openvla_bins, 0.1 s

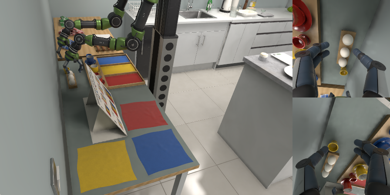R -630 -330 1629, -7 80 60, 62 -44 65, 64, tips 0 -42 146, 12 40 147, -12 40 147. L -508 -188 1462, -8 80 60, -90 21 -39, 59, tips 0 39 146, 12 -38 147, -12 -37 147. Base. Camera 1685, 8 -80 -60

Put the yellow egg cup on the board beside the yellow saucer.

128 140 125 128 128 130 130 128 128 128 128 128 128 128 128 128 126 132 129 128 128 128 121 128 128 128 128 128 128 128 128 128 128 128 128
